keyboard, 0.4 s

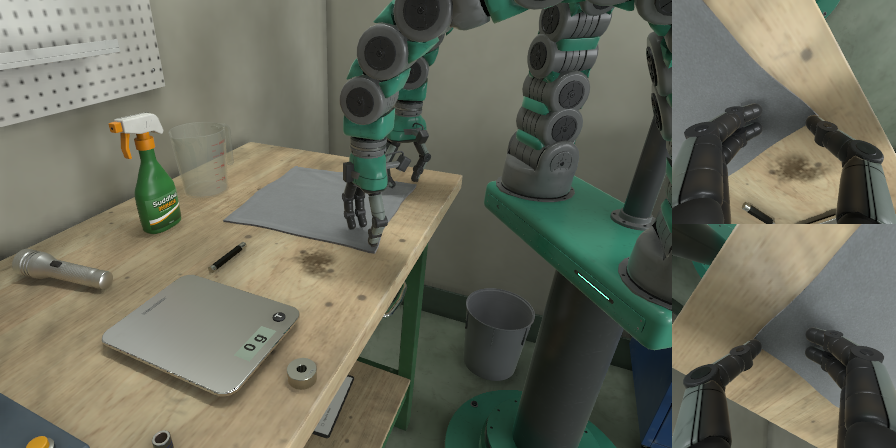R 148 393 949, -2 100 -1, -93 -2 -37, 48, tips 0 -34 145, 12 32 146, -12 32 146. L 48 392 707, -1 100 2, 37 3 -93, 48, tips 0 33 146, 12 -32 147, -12 -32 147. Camera 422, -1 48 88, 100 1 0

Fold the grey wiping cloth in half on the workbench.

R> f13 L> f13 w1
